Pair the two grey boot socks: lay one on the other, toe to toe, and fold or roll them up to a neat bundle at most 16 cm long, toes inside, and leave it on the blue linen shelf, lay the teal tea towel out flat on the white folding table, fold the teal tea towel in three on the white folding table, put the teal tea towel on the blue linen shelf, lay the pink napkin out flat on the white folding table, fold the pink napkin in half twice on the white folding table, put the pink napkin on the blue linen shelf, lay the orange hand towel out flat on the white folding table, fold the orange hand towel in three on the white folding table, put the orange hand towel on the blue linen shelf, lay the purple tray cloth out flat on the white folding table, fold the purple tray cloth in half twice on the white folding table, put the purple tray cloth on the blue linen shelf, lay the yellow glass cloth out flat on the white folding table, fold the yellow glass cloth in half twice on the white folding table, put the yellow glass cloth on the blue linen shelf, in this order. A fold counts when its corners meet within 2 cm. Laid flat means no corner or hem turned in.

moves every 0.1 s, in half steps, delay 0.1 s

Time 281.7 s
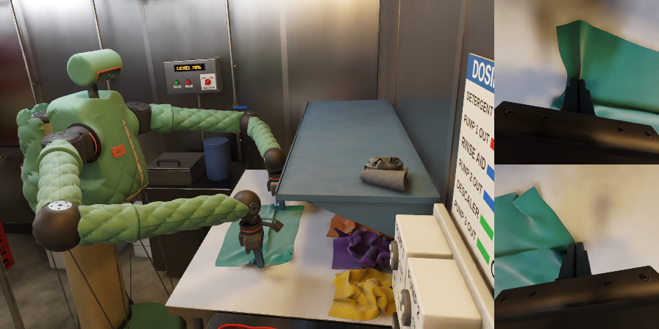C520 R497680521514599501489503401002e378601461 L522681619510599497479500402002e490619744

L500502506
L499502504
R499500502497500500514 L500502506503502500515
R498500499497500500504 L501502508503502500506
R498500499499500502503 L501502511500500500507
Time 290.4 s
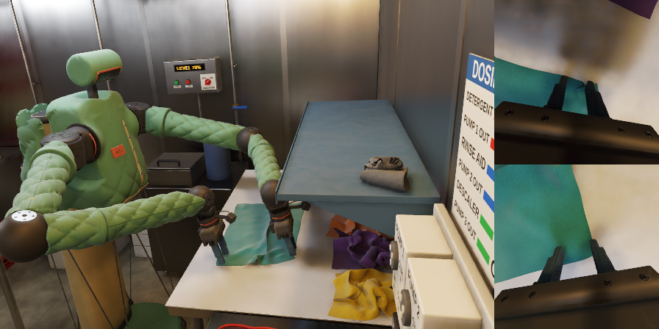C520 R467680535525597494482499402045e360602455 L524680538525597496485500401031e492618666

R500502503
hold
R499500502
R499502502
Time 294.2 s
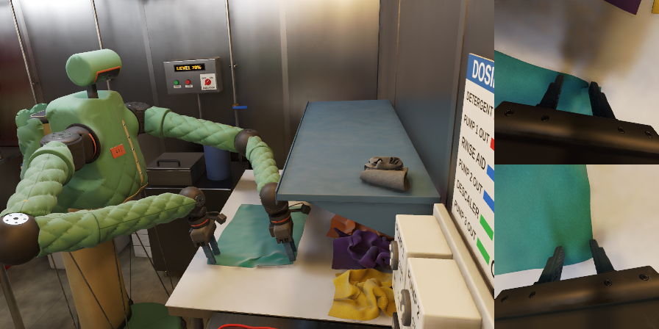C520 R459681537525597495482500402044e356603454 L523681533524597495485499401044e490619661

L499500504
R495498503 L497496503501500498500
R490490505 L495488503503500497500
R489474507 L490478505501500496505
R488460505 L485466505500500494500
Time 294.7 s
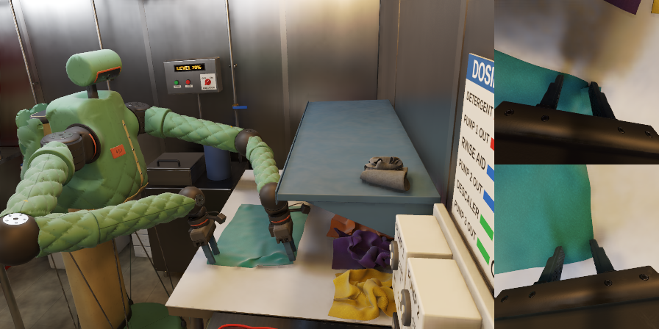C520 R458681537525597495482500402044e355603454 L523680533525597496485500401044e490619661

R486456507 L485462508498500493500
R486458507 L488462508498500493500
R489468507 L491472508500500494497
R493476505 L492482503
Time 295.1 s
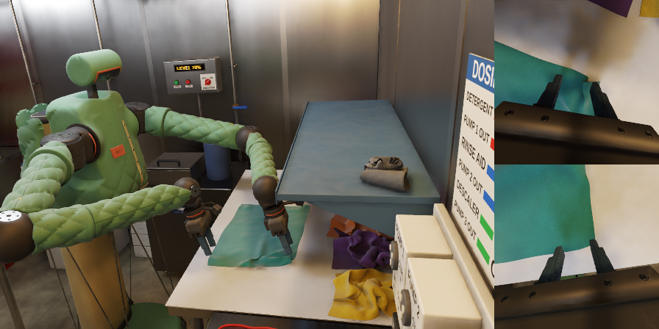C520 R456673538525597495482499402044e353600454 L520673534529595495485499401049e491616663

R497486503 L496492502
hold
L499496504
hold
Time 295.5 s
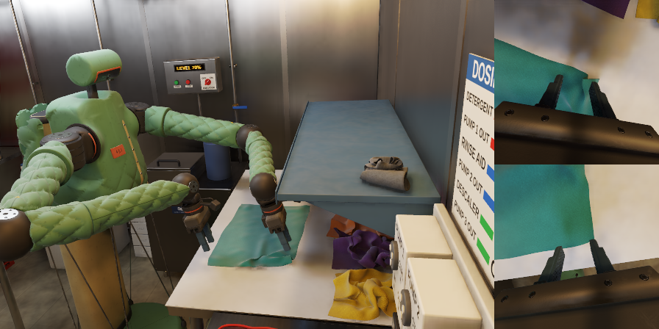C520 R455670538525597495482500402044e352599454 L519671534531595495485500401046e491615664

hold
hold
hold
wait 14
R499502502 L498502499
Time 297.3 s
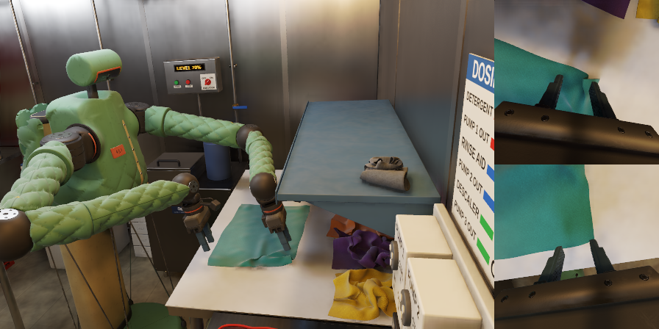C520 R455670538525597495482499402044e352599454 L519671534531595495485500401046e492615664

R502510501500502500503 L498508496500502500503
R504520498 L501514490e490508475
R507528495500502503500 L505518488500502503496
R508530494500502503494 L505520485500504503500
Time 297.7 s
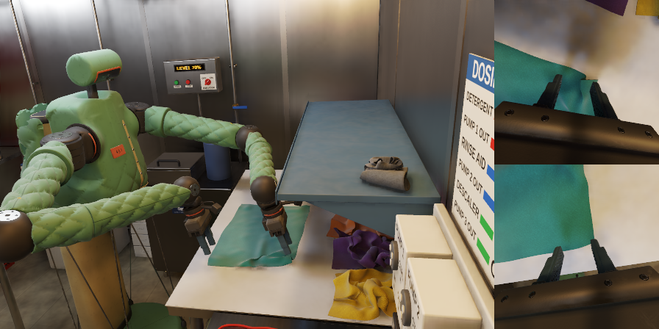C520 R456673538525597495481500402047e353600454 L520674532530595495484500401049e491615662

R507530495500502503500 L503522487500504503500
R504522495 L501516490
R503516497 L500510494499502502500
R500506500500500500500
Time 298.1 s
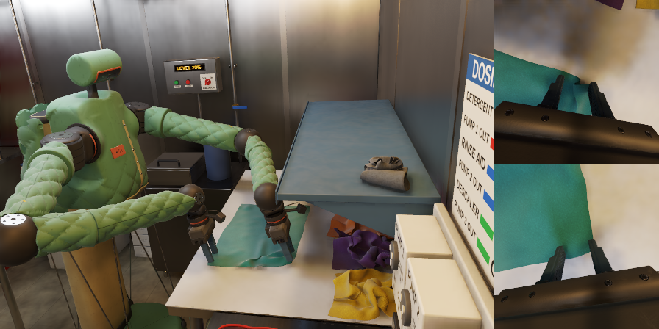C520 R458680536523597495480499402041e354603454 L521679529528596495482500402042e489618659

hold
hold
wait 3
R499498502 L499498502
R499500502 L499500502
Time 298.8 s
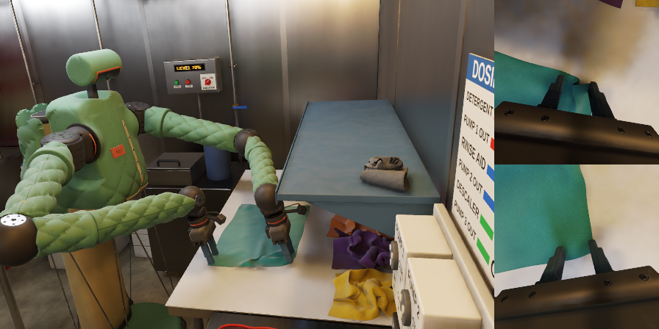C520 R458680536522597495480500402041e354603454 L521679529528596494481499402042e489618658

R500502503 L500502503
R500502503 L500502503
R500502503 L500502503500500500497
L500502503
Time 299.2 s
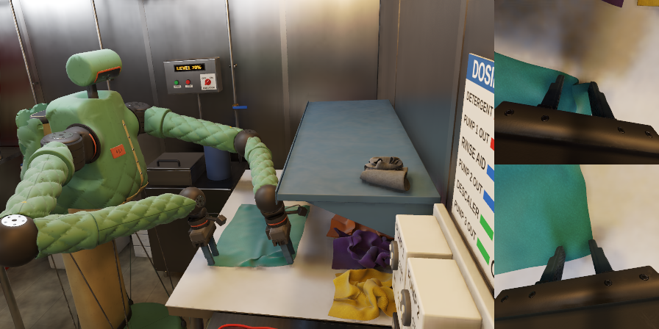C520 R458681536522597495480500402041e355603454 L521680529528596494481500402042e489619658

R499502502 L502502501
L502502501
R499502504500500500492 L500504503500500500495
R500502506 L500504506
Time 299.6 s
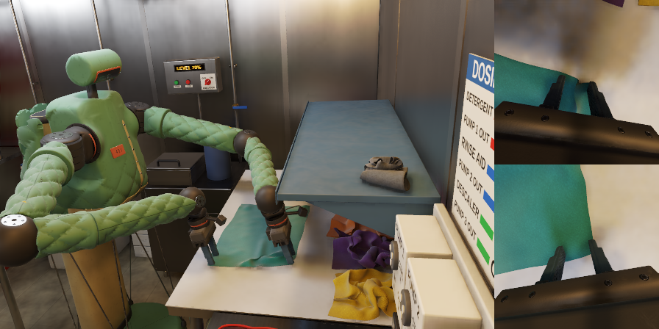C520 R458681536523597495480500402041e355604454 L521681529528596494481500402034e489619658

R501504508500500500490 L501502508500500500494
R501502508500500500495 L502502510
R501502508500500500490 L502504510500500500494
R501502508 L499502510
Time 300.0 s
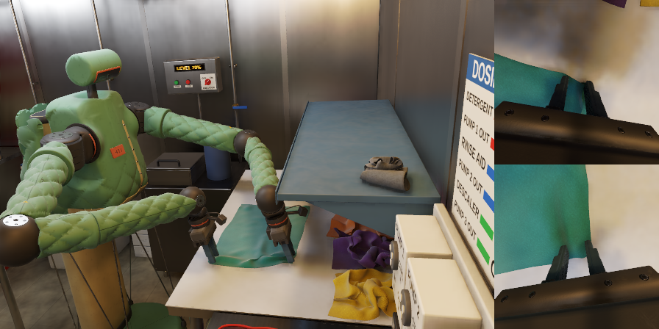C520 R458681537523597495480500402022e356604455 L522681530528596494481500402022e489619659

R499502510499500502495 L499502510500498500494
R499502510 L501502508
R499502510502500501493 L501502508500500500494
R499502510 L499502510
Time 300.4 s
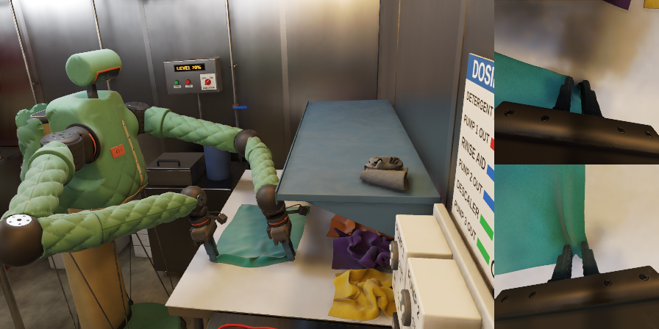C520 R459681538522597495480499402010e357604455 L522681531528596495482500402010e489620660

R501502508500500500497 L499502510500500500497
R501502508 L499502510
R498502509500500500495 L501502508500500500495
R498502509 L501502508
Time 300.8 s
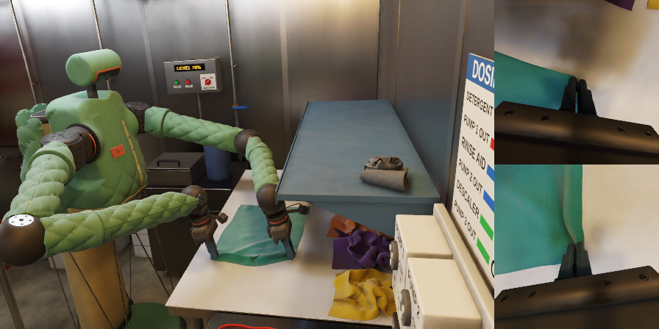C520 R459681539522597495480500402002e358604455 L522681532528596494481500402003e490620661

R499502507
L499502507
R499504504
L499504504
